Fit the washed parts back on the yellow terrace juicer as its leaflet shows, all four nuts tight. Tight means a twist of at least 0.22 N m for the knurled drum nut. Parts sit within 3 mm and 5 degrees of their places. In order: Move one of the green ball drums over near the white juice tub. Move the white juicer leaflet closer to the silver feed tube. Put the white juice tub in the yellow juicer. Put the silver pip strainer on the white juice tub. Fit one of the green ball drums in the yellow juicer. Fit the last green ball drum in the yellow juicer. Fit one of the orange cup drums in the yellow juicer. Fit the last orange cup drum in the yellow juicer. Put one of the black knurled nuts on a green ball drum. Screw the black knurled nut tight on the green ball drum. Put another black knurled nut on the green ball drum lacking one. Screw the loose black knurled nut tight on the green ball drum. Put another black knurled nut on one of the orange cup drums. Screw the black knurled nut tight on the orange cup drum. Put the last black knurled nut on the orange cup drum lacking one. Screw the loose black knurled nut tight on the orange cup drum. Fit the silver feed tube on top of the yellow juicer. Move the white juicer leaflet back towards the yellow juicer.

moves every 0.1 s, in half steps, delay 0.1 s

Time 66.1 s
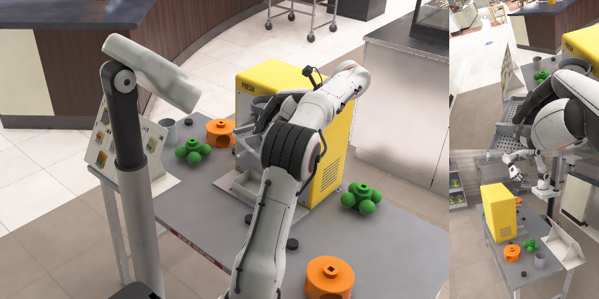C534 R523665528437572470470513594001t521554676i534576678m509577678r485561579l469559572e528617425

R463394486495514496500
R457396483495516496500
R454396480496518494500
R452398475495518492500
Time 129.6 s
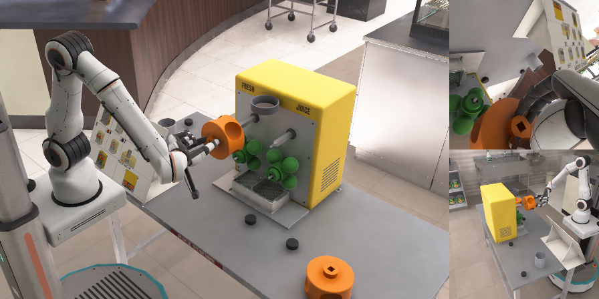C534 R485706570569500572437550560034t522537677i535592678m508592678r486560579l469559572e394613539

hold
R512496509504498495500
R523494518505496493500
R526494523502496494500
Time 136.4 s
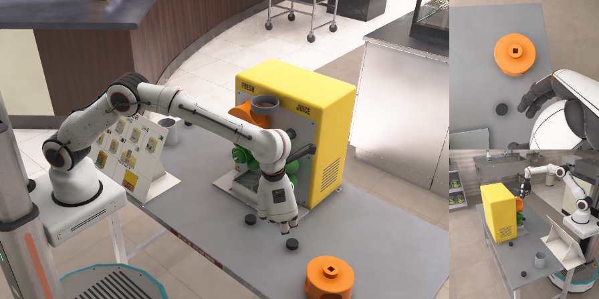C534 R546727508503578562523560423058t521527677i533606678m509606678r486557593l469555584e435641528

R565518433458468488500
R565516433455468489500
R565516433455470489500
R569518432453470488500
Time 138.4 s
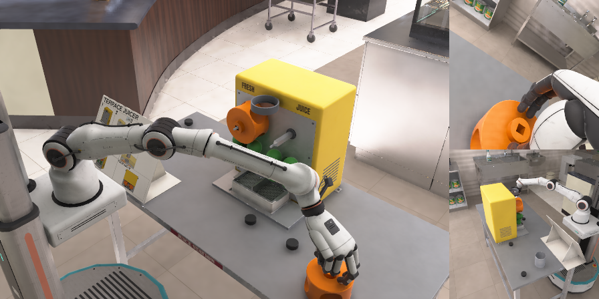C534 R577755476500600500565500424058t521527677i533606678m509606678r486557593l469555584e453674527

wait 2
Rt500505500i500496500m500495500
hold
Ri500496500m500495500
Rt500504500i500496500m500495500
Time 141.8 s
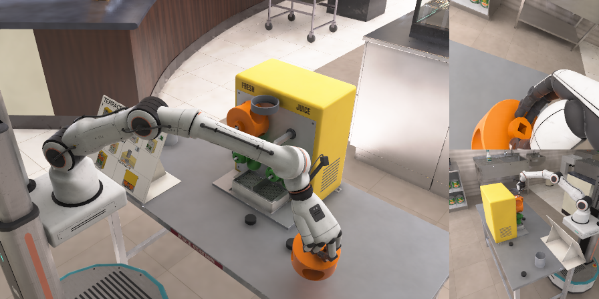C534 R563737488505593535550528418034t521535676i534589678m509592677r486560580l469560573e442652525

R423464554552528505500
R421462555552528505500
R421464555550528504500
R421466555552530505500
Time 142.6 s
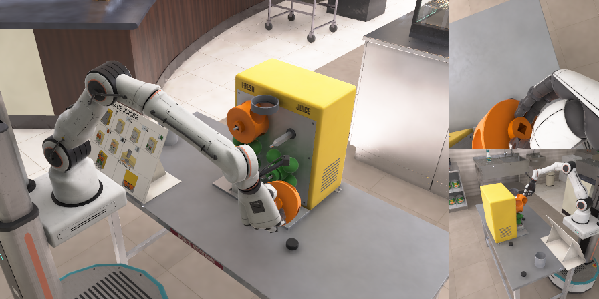C534 R533722514532549581516582444034t521535676i534589678m509592677r486560580l469560573e418627526

R435466557549532502500
R436464559549534502500
R439464558546534503500
R438464560546532503500
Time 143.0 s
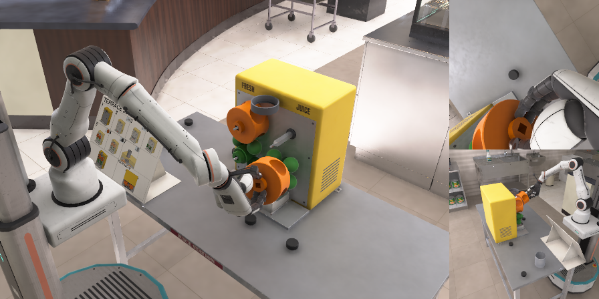C534 R521713526553521582505596472034t521535676i534589678m509592677r486560580l469560573e404618531

R448466562544528502500
R466470560535522503500
R485478554525516503500
R502488544515508501500
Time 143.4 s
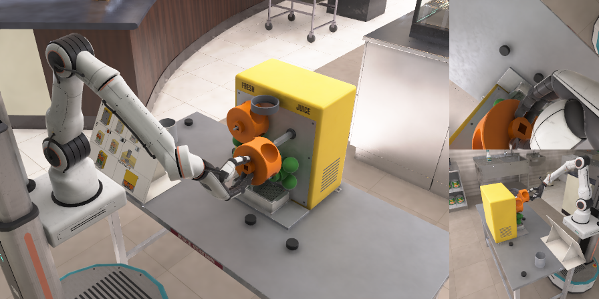C534 R515706538568503573500600496034t521535676i534589678m509592677r486560580l469560573e394613538

R508494529509502499500
R506496513
hold
hold
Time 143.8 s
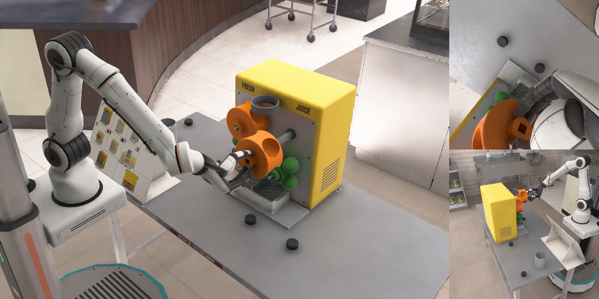C534 R516706541569500572500600500034t521535676i534589678m509592677r486560580l469560573e394613539

R510496508503498499500
R521496519505498498500
R527496525
R523498524
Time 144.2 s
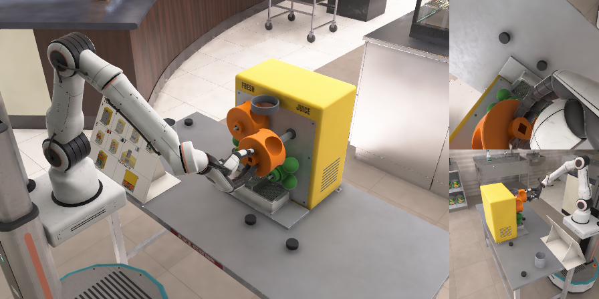C534 R520706544568499573500600501034t521535676i534589678m509592677r486560580l469560573e397614538

R523496524
R521498523
R522498526
R520498525
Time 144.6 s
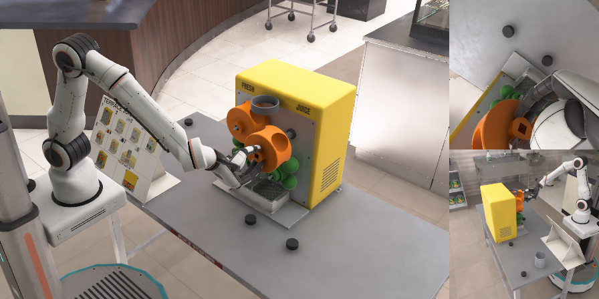C534 R525705550568498573500600502034t521535676i534589678m509592677r486560580l469560573e399615539

R522498526
R522498526
R522498526
R522498526
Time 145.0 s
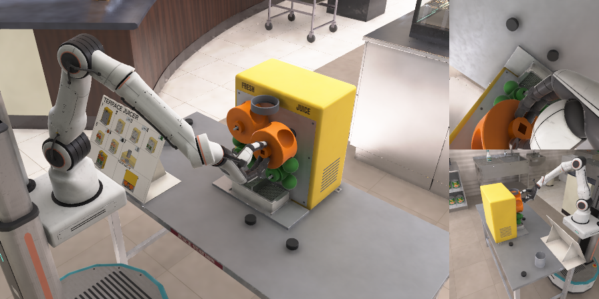C534 R530705555568498573501600502034t521535676i534589678m509592677r486560580l469560573e402615540

R520498525
R520498525t505539487r499501499
R520498525
R522500526
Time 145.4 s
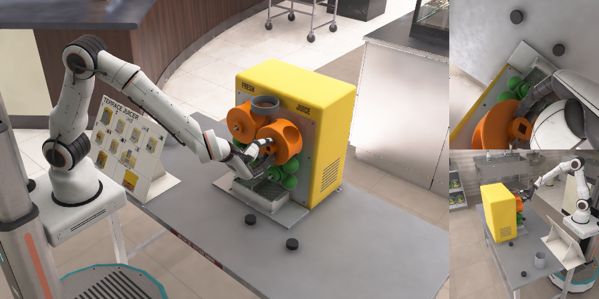C534 R535705561568498573501600502034t521535676i534589678m509592677r485561579l469560572e405616541

R521500523
R517498522
R509498514
hold
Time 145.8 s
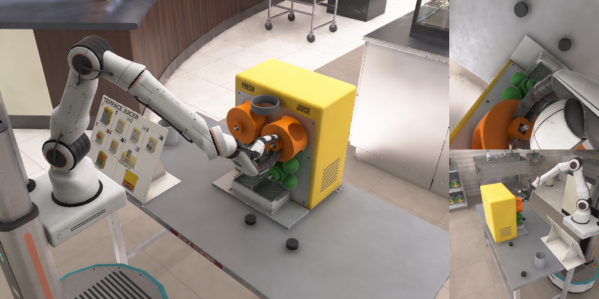C534 R539705564568498573501600502034t521535676i534589678m509591677r485561579l469560572e407617542

hold
R499498502
hold
hold
hold
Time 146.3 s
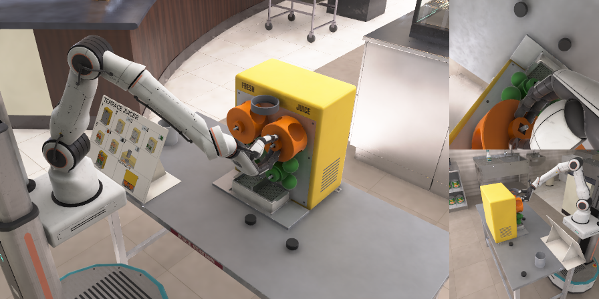C534 R539705564568498573501600502034t522535676i534589678m509591677r485561579l469560572e407617542

R499498502
hold
hold
hold
R497498501
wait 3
Rt503532491i498485495m499485494
Rt501512497i499494498m500494498
Rt500499500i500501500m500501500
Rt500499500
Rt500499500i500502500m500501500
Rt500499500i499502500m500502500
Rt500496500i499506500m500506500r500499501l500499501
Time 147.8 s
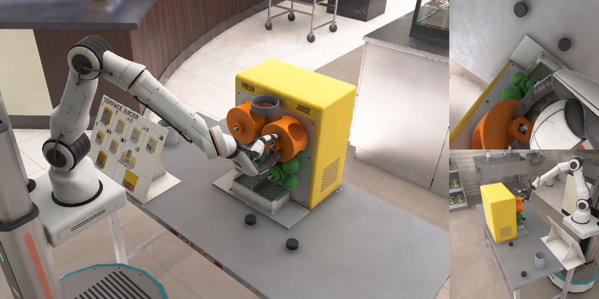C534 R539705564568498573501600502039t522532676i534591678m509594678r485561579l469560572e407617542

Rt500491500i499515500m500513500r500498506l501497504
Rt500494500i500517500m500510500r500498505l502496506
Rt500499500i500514500r500498509l501499505
R496498499i500508500l500499504
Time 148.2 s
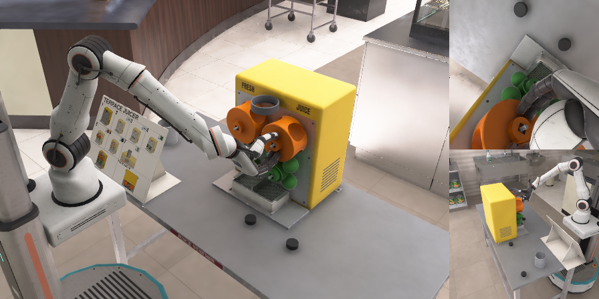C534 R539705564568498573501600502060t521525676i533608678m509606678r485558585l470556577e407617542

R482498486i500503500r500499506
R459494473497496501500i500497500l501500502
R432484470495488502500i500494500r500500503l501500502
R412478479492482503500i500494500l501500502
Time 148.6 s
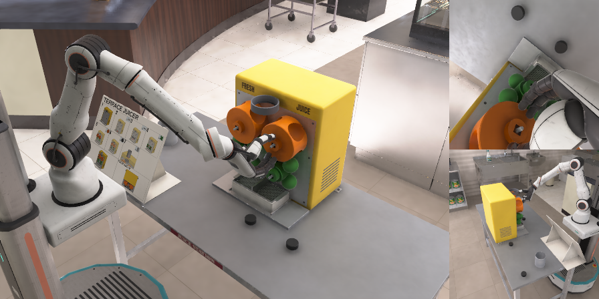C534 R533705560567500574500600501060t521527676i533610678m509606678r486557592l469556581e402615541

R403470497487474506500l500500503
R404464516483468506500
R409462531479466509500l501500502
R411462541480464512500
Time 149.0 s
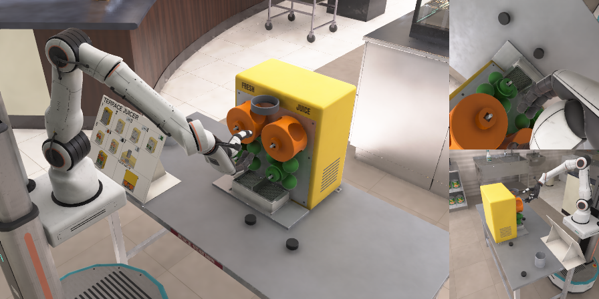C534 R512699561552511585496599490058t521527677i533606678m509606678r486557594l469556584e388611545

R416460547478464513500
R420460553477464515500
R426460559475464514500
R429458567475464516500
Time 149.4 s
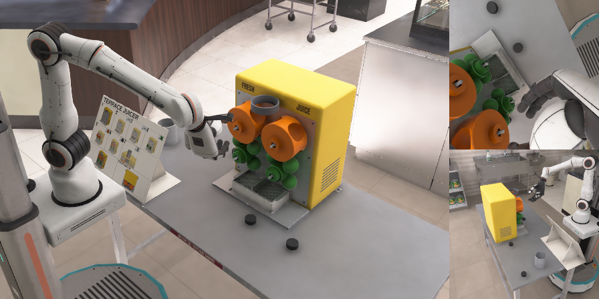C534 R495693569532527591492596474058t521527677i533606678m509606678r486557594l470556585e379609549

R434458575472464517500
R442464583468464517500
R453472595463464518500
R464482604461466519500
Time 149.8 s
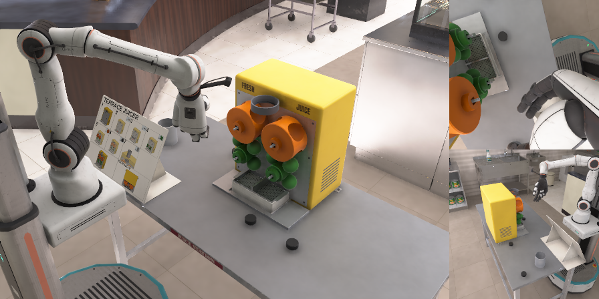C534 R477686587503553585490585448058t521527677i533606678m509606678r486557594l470556585e372609551

R482498609457470516500
R495514607457474511500
R504530607458478508500
R509542604462480505500
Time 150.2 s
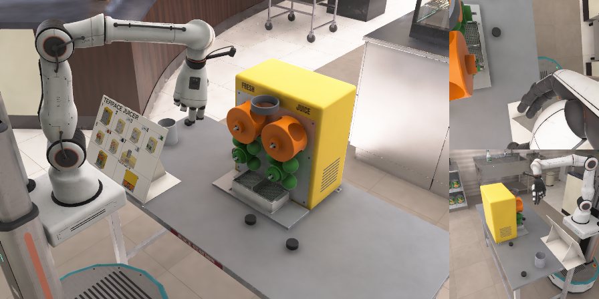C534 R473687608482576562495562422058t521527677i533606678m509606678r486557594l470556585e387611558

R514554602466484500500
R516564596467486496500
R516568587472486494500
R516572581475486493500
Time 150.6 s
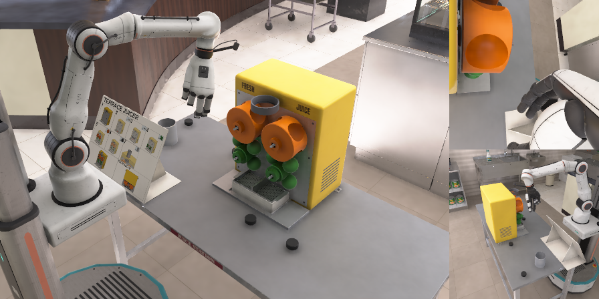C534 R475698625477589539503540409058t521527677i533606678m509606678r486557594l470556585e400616571

R518576576476488491500
R519580574477488487500
R519582567482488486500
R522586566482488486500
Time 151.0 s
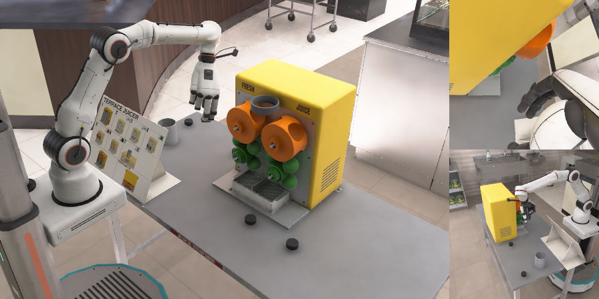C534 R480717643480597515516519403058t521527677i533606678m509606678r486557594l470556585e412631593

R529584558485488488500
R535586554488486487500
R546584548491486486500
R555580541495486485500
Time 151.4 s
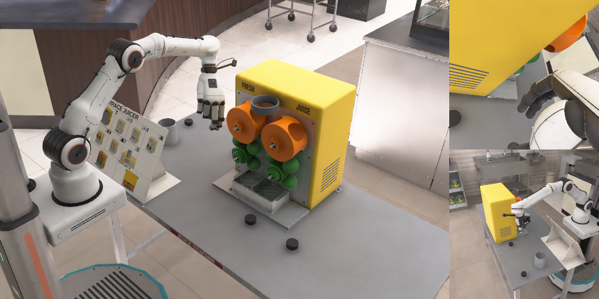C534 R487736654487599501526505404058t521527677i533606678m509606678r486557594l470556585e418648608

R567574532499486485500
R574568524501486485500
R572560515502490488500
R559558508504492491500
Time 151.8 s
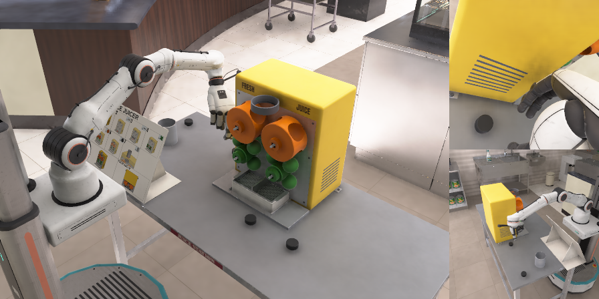C534 R502752660496600497535499406058t521527677i533606678m509606678r486557594l470556585e425665614

R538550502505494493500
R522540500
R508522501
R502508501503500497500
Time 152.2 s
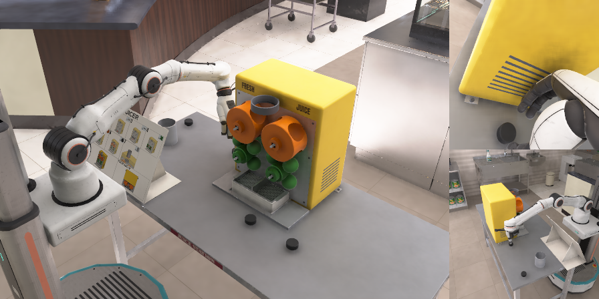C534 R509762661499600499538499407058t521527677i533606678m509606678r486557594l470556585e427672615

hold
hold
hold
hold
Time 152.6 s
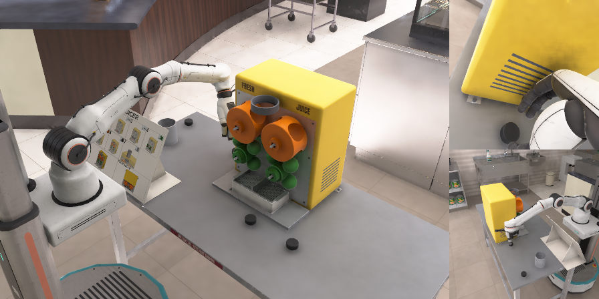C534 R510762661500600500538500407058t521527677i533606678m509606678r486557594l470556585e427671615

hold
R500498496
hold
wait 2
R498524495
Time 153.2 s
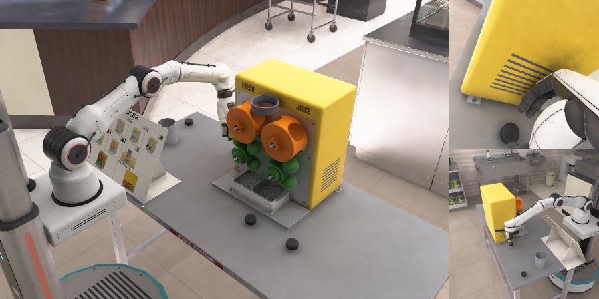C534 R510762661500600500538500407058t521527677i533606678m509606678r486557594l470556585e427670615

R499550491
R501556492
R501540496
R501524496
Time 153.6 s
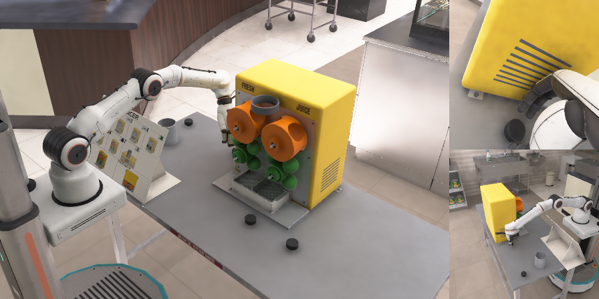C534 R510772660500600499538500407057t521527677i533606678m509605678r486557594l470556585e428675616

hold
hold
Rt500502500i500498500m501498500
Rt500505500i500496500m500496500
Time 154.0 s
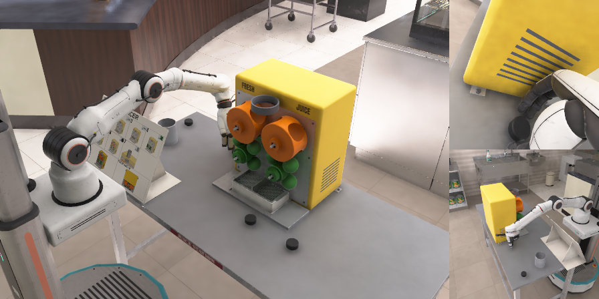C534 R510774660500600500537499407056t521527677i533605678m509604678r486557594l470556585e428676616

Ri500496500m500496500
Rt500504500i500496500m500496500
Rt500504500i500496500m500496500
Rt500504500i500496500m500496500
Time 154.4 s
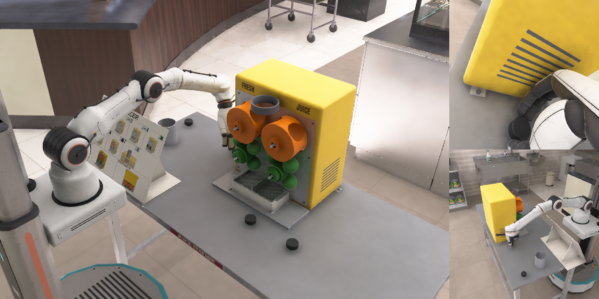C534 R510774660500600500538500407045t522533677i533600678m509598678r486557594l470556585e428675615

Rt500504500i500496500m500496500
Rt500504500i500496500m500496500
Rt500504500i500496500m500496500
Rt499500500i500496500m500496500
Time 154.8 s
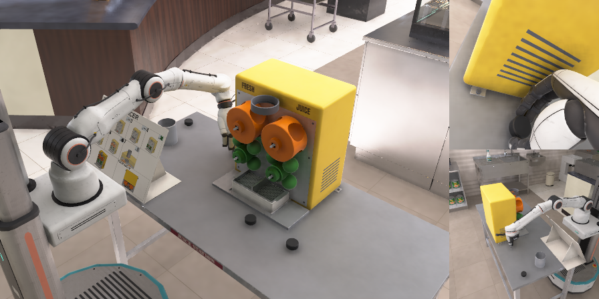C534 R510774660500600500538500407037t522537677i533595678m509594678r486557594l470556585e428675615

Ri500499500m500501500
Rt500507498m500499499r500500499l500500499
Rt501514497i500497499m500496498r500500496l500500496
Rt502516496i499494498m500493497l501500496
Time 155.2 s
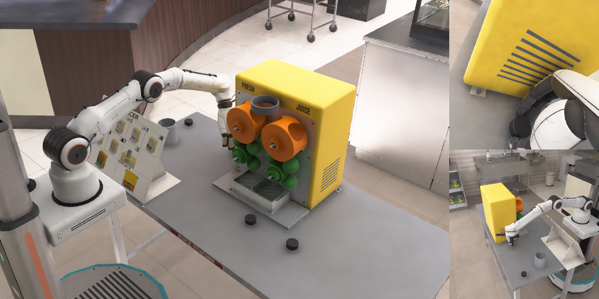C534 R510774660500600500538500407035t521538676i533594678m509594678r486557592l470556583e428675615

Rt501514497i499493498m500492498r500500496l501501496
R498494499r500500496l501501496
R494468500r500501496
R489438500501500503500r500501496l500501497
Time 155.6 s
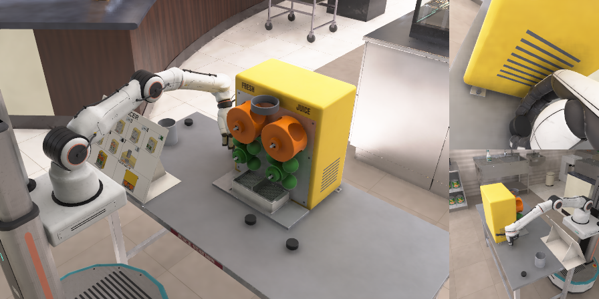C534 R509772660500600500538500407033t521539676i533594678m509593678r486557587l470557578e428674615

R473416503506500507500r500501496l500501497
R454412502510500512500
R439416498513502516500t502513497r500501496l500501497
R427420493514504518500
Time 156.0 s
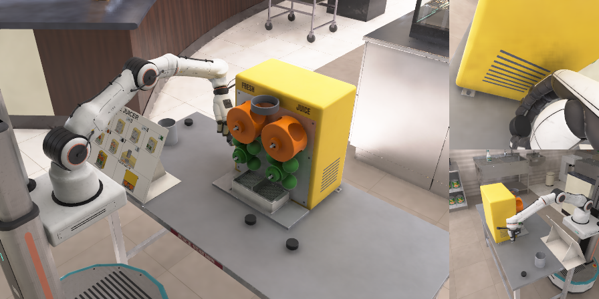C534 R500754661493599507537509408033t522539676i533594678m509593678r486558582l469558574e423657610

R424422486516506519500
R429422479516510519500r499502499l500501499
R435418469517514517500
R442416461517516517500
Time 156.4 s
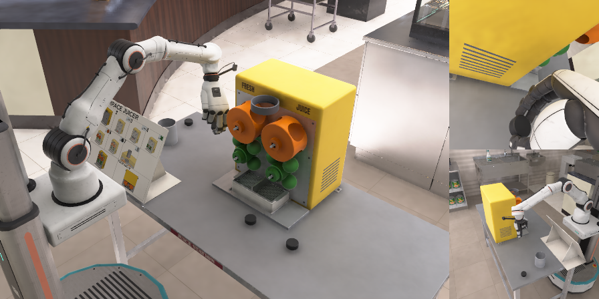C534 R484737658482596521529526408033t522539676i533594678m509593678r486560580l469560573e415637599

R451414449517516517500r500502499
R457414440517518517500
R464418432516520515500
R469424424516518515500
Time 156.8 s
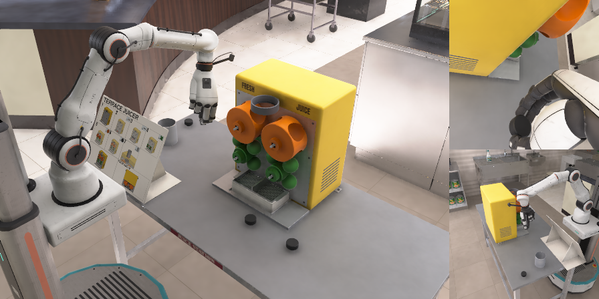C534 R475721649477591535515539409033t522539676i533594678m509593678r486561579l469560572e409626588

R475432415518518515500
R479438404520520516500
R486448396520520516500
R490460391522518515500
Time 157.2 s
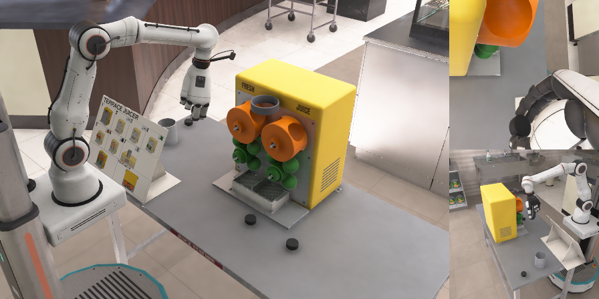C534 R470705629475581554496554416033t522539676i533594678m509593678r486561579l469560572e397614567

R496476387525518514500
R500490382525518512500
R509506381529520509500
R516518386530520505500
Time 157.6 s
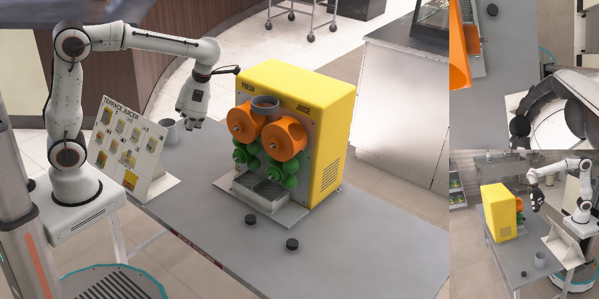C534 R470702606478565573480570431033t522539676i533594678m509593678r486561579l469560572e389611556

R523532389533524502500
R531540398532526500500
R540548406531530497500
R551552417532534495500
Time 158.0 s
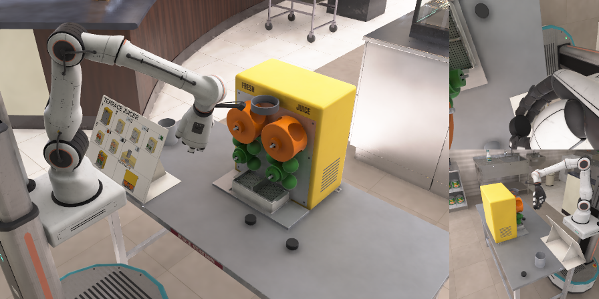C534 R478709585493544590469585457033t522539676i533594678m509593678r486561579l469560572e393612549

R559554424530540494500
R565554433527542496500
R568552440525544497500
R571552444523544500500
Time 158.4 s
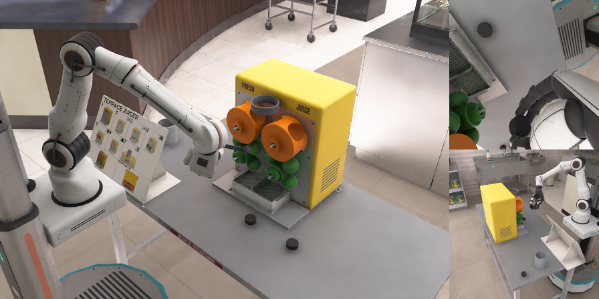C534 R494719570521522595463592487033t522539676i533594678m509593678r486561579l469560572e405617540

R572552446523546502500
R571550450521544502500
R569552449520544503500
R570552452519544507500
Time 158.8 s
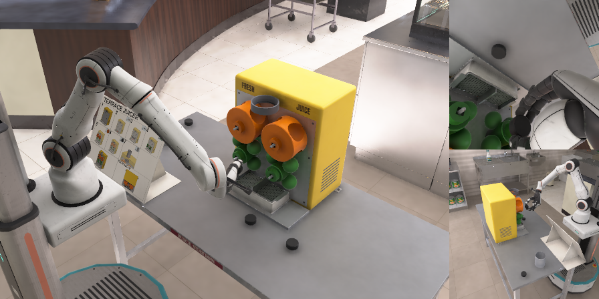C534 R511729558550506587462591516033t522539676i533594678m509593678r486561579l469560572e417625530

R566546468515538506500
R561542481513532505500
R549526502507522505500
R535512516503512503500
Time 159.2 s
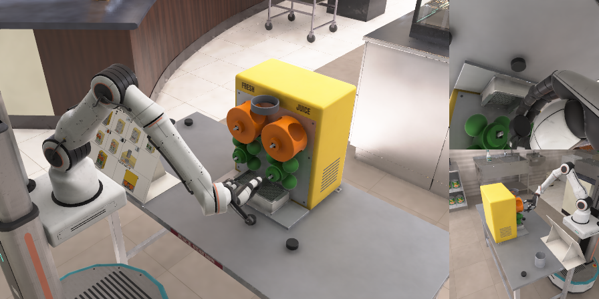C534 R526738552567500574464587533033t522539676i533594678m509593678r486561579l469560572e426632526

R520502516
R507500509
hold
R499498504499502502500t500513497m500493497
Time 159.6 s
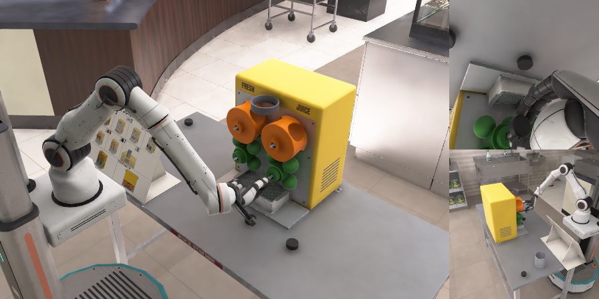C534 R529738553569500573464587534033t522539676i533594678m509593678r486561579l469560572e427633527

hold
hold
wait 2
R497498503
hold
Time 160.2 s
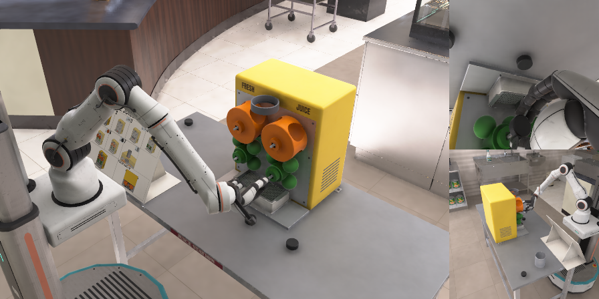C534 R529738554569500572463586535033t522539676i533594678m509593677r486561579l469560572e427633527

R499498504
hold
hold
hold
